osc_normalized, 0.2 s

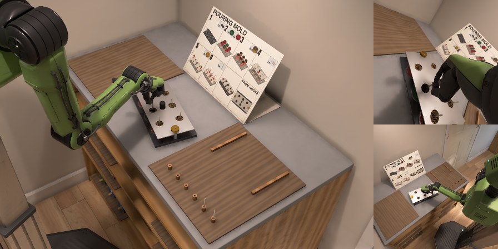R 517 -125 96, 8 -5 -100, 99 15 8, 0, tips 17 37 107, 19 51 108, 7 43 71, -10 41 62. Base. Camera -419 -872 1120, 61 39 -69, 55 -84 1

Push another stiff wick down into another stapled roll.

[0.009, 0.003, 0.000, -0.004, 0.000, -0.003, 1.00, 0.000, 0.000, 0.000, 0.000, 0.000, 0.000, 0.000, 0.000, 0.000, 0.000, 0.000, 0.000, 0.000, 0.000, 0.000]
